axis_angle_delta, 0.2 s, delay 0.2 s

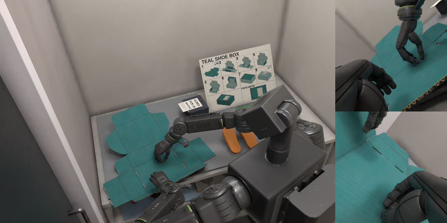R 556 131 28, 1 7 -100, 20 98 7, 4, tips 12 31 104, 17 48 105, 4 48 106, -10 49 102, -23 50 92. L 433 223 66, 41 -4 -91, -91 9 -41, 43, tips 13 -4 104, 17 -61 105, 4 -58 105, -10 -61 102, -24 -63 92. Base. Camera -301 579 1203, 64 -38 -67, -57 -81 -9

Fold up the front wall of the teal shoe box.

right position: 0.0 0.1 -0.6; rotation: 0.68 0.63 -0.37 0.2; gripper: 0.5; thumb: 0.2 0.0 0.1; index: 0.1 0.0 0.0; middle: 0.0 0.1 0.0; ring: 0.0 0.0 0.0; little: 0.0 0.1 0.0
left position: 2.9 -0.4 1.0; rotation: 0.10 1.00 0.00 10.4; gripper: 4.5; thumb: -0.1 -0.2 0.0; index: 0.0 -0.2 0.0; middle: 0.0 -0.4 0.0; ring: 0.0 -0.2 0.0; little: 0.1 -0.3 0.0
base: 0.0 0.0 0.0
